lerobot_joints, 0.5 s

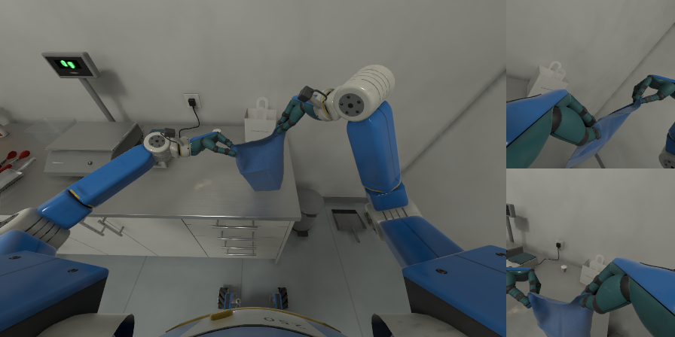R joints 42 29 -8 126 44 -100 59, 543 -79 1249, 8 51 -86, 100 -2 8, 0, tips 15 39 125, 20 50 125, 5 47 126. L joints 34 55 -37 99 130 -40 16, 542 65 1161, -38 -90 -22, -92 38 5, 0, tips 15 -39 125, 19 -50 125, 5 -47 126. Torso joints 742. Base. Head 0 48. Camera 132 1 1531, 67 0 -74, 0 -100 0
{"right_j1.pos": 41.8, "right_j2.pos": 28.8, "right_j3.pos": -8.1, "right_j4.pos": 125.6, "right_j5.pos": 43.8, "right_j6.pos": -100.1, "right_j7.pos": 59.5, "right_grip.pos": 0, "right_thumb_x.pos": 15.0, "right_thumb_y.pos": 38.9, "right_thumb_z.pos": 124.9, "right_index_x.pos": 20.0, "right_index_y.pos": 49.6, "right_index_z.pos": 125.4, "right_middle_x.pos": 4.7, "right_middle_y.pos": 47.2, "right_middle_z.pos": 125.7, "left_j1.pos": 34.3, "left_j2.pos": 55.1, "left_j3.pos": -36.6, "left_j4.pos": 99.5, "left_j5.pos": 130.1, "left_j6.pos": -40.3, "left_j7.pos": 16.2, "left_grip.pos": 0, "left_thumb_x.pos": 14.6, "left_thumb_y.pos": -38.6, "left_thumb_z.pos": 124.8, "left_index_x.pos": 19.2, "left_index_y.pos": -50.1, "left_index_z.pos": 125.3, "left_middle_x.pos": 5.1, "left_middle_y.pos": -47.4, "left_middle_z.pos": 125.5, "t1.pos": 742.5, "forward.pos": 0.0, "left.pos": 0.0, "turn_left.pos": 0.0, "pan.pos": 0.0, "tilt.pos": 48.0}

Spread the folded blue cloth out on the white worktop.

{"right_j1.pos": 33.3, "right_j2.pos": 26.5, "right_j3.pos": -2.7, "right_j4.pos": 131.5, "right_j5.pos": 47.8, "right_j6.pos": -97.2, "right_j7.pos": 61.5, "right_grip.pos": 0, "right_thumb_x.pos": 16.6, "right_thumb_y.pos": 57.8, "right_thumb_z.pos": 117.7, "right_index_x.pos": 19.5, "right_index_y.pos": 36.9, "right_index_z.pos": 120.5, "right_middle_x.pos": 4.9, "right_middle_y.pos": 40.9, "right_middle_z.pos": 122.3, "left_j1.pos": 48.0, "left_j2.pos": 72.8, "left_j3.pos": -49.6, "left_j4.pos": 116.6, "left_j5.pos": 108.0, "left_j6.pos": -31.7, "left_j7.pos": 42.4, "left_grip.pos": 1, "left_thumb_x.pos": 17.2, "left_thumb_y.pos": -57.0, "left_thumb_z.pos": 118.0, "left_index_x.pos": 19.4, "left_index_y.pos": -38.3, "left_index_z.pos": 120.4, "left_middle_x.pos": 4.8, "left_middle_y.pos": -41.5, "left_middle_z.pos": 122.1, "t1.pos": 742.5, "forward.pos": -0.1, "left.pos": -0.1, "turn_left.pos": 0.0, "pan.pos": -0.1, "tilt.pos": 47.9}
